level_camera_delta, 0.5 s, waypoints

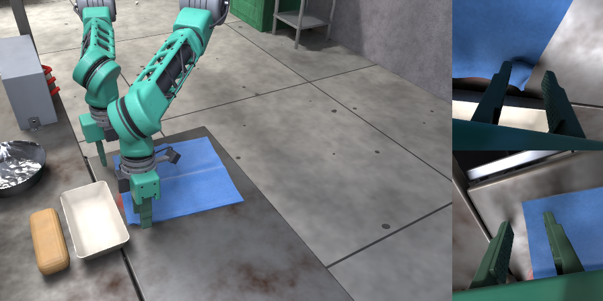R -258 620 722, 0 100 0, 88 0 47, 40. L -156 617 533, -3 99 -10, 47 -8 -88, 40. Base. Camera 1561, 2 62 78, 100 -3 0

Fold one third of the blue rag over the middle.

R505472502500500500500 L530460509501528498500 B500500500
